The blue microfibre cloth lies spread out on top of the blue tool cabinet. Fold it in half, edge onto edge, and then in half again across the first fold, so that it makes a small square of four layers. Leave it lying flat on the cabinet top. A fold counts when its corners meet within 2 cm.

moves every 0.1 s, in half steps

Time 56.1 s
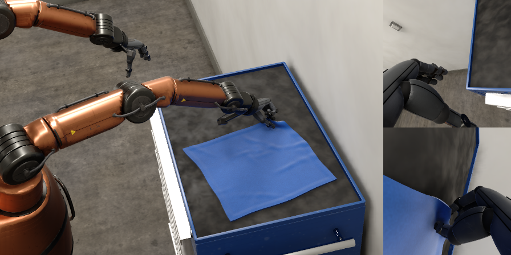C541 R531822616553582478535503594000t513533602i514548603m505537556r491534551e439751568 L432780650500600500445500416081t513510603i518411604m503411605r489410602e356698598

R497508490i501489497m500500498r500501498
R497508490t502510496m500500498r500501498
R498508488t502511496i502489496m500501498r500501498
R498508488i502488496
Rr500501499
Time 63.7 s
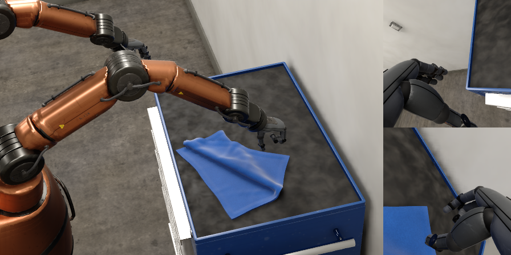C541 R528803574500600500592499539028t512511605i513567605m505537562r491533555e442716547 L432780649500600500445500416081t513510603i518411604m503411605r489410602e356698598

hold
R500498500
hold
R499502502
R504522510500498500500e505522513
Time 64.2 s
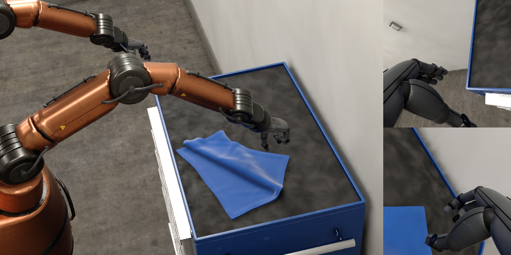C541 R529803574500600500592500540028t512511605i513567605m505537562r491533555e442717547 L432780649500600500445500416081t513510603i518411604m503411605r489410602e356698598

R511542520
R514558525500496500500
R513560521
R508550512501498498500
R502536505
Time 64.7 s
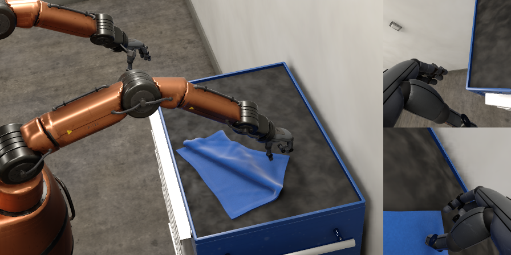C541 R532818579500600500591500542028t512511605i513567605m505537562r491533555e446731550 L432780649500600500445500416081t513510603i518411604m503411605r489410602e356698598

R500520500
hold
hold
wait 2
R500502500
R500504500
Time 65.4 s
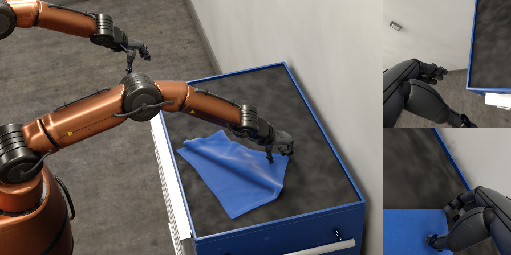C541 R532820579501600500591499542028t512511605i513567605m505537562r491533555e446734550 L432780649500600500445500416081t513510603i518411604m503411605r489410602e356698598

R500506500
R498506499t500505500i500496500
R494506498t501511499i501489499m500500498r500501498
R493506497t502518497i502483497m500500497r500500497
R495506496t502519496i502483496
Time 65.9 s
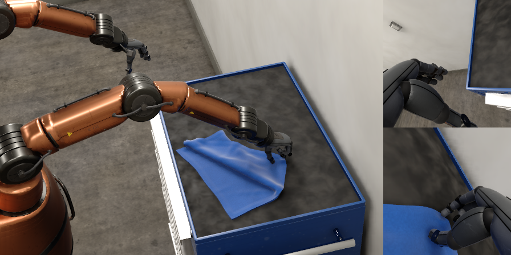C541 R531821579501600500591499542010t513523603i514554604m506537560r491534553e446734550 L432780649500600500445500416081t513510603i518411604m503411605r489410602e356698598

R495506496t501516496i501487496m500500497r500500498
R493504497i500492498m500500497r500500498
R493502497t500507498i500494499r500500498
R494504498m500500497r500500498
R495506496t500508498i501492498r500500498
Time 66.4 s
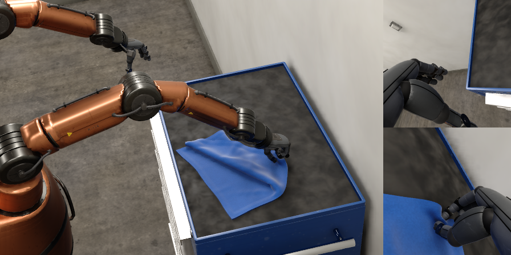C541 R530821578501600500591499542000t513532602i514548603m506537557r491534550e446732549 L432780649500600500445500416081t513510603i518411604m503411605r489410602e356698598

R493506495t501509498m500500498r500501498
R492506494i502491497m500500498r500501498
R492506494t501510497i502490497m500500498
R492508494m500501498r500501499
R493508497i501489496r500501499
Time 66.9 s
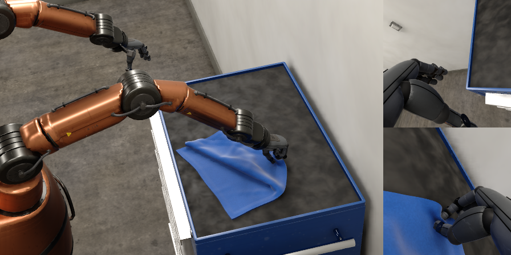C541 R528821577501600501591499542000t514533602i514548604m506537553r491535548e446730548 L432780649500600500445500416081t513510603i518411604m503411605r489410602e356698598

R491508496t500510496
R491508496t501511496i502489496r500501499
hold
hold
R496508498i501488496
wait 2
